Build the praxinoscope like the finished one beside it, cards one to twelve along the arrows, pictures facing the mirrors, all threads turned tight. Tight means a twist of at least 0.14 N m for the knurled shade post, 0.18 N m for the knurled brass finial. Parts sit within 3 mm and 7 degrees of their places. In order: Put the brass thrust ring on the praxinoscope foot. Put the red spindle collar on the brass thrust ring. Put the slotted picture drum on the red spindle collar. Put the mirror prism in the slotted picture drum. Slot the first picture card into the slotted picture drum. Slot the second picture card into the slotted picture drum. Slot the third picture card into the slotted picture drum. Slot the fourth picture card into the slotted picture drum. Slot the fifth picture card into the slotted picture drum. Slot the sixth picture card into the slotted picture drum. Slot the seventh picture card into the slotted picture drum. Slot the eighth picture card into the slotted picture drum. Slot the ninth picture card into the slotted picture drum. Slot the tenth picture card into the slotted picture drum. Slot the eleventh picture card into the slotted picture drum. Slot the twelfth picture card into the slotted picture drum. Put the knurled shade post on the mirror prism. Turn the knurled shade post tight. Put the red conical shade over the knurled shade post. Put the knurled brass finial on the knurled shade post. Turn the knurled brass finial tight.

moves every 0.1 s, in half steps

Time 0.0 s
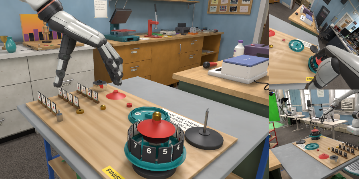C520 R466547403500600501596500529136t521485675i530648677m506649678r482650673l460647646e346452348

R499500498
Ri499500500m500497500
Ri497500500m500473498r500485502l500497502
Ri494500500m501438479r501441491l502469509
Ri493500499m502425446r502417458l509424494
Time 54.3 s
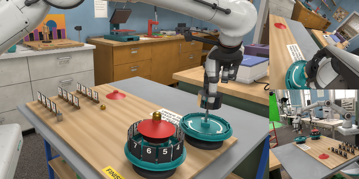C520 R567566427500600500529500596074t521517677i534613678m509612678r486561580l469560572e464487369

R496504502
hold
hold
hold
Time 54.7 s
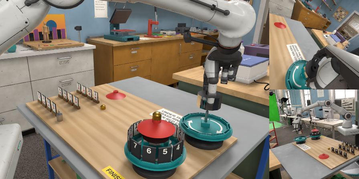C520 R567567427500600500529500596074t521517677i534613678m509612678r485561580l469560572e463487369

R498510501500502500500t502516499m500492499
R499520503501502502500
R498528501
R499530498
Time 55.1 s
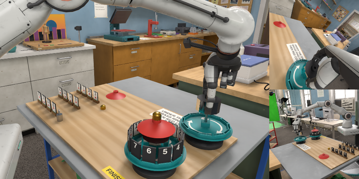C520 R567572427499600500530500596074t522517677i534613678m509612678r485561580l469560572e464488369

R498536496
R499540498
R497540499
R497536499
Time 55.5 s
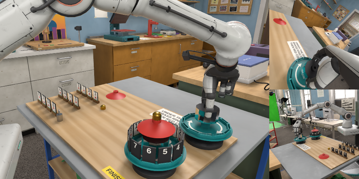C520 R567581427499600500530500596074t522517677i534613678m509612678r486561580l469560572e466490369

R497526499
R496514497
R496504497
hold
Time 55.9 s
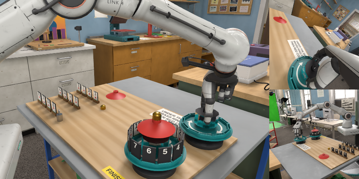C520 R567584427499600500530500596074t522517677i534613678m509612678r486561580l469560572e467492370

hold
hold
R497500499500516500500
R499504498500532500500
R496506497499536498500
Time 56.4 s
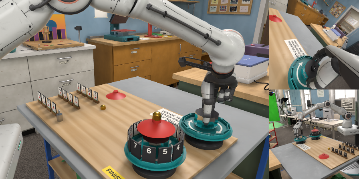C520 R567585427499600501540500591074t522517677i534613678m509612678r485561580l469560572e465489370

R496506497499536498500
R497506499502534499500
R497506499500536500500
R497502499499536498500
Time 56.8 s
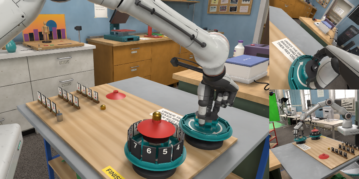C520 R567587427499600501564500577074t522517677i534613678m509612678r485561580l469560572e460483371

R496498497499536498500
R496498497499536498500
R497500499497534499500
R497498499497534499500
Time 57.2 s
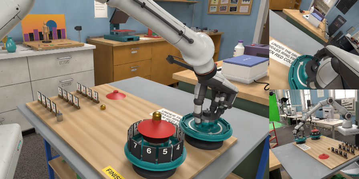C520 R567587427499600501582500557074t522517677i534613678m509612678r485561580l469560572e455479373

R497498499499532498500
R497498499499520498500
hold
hold
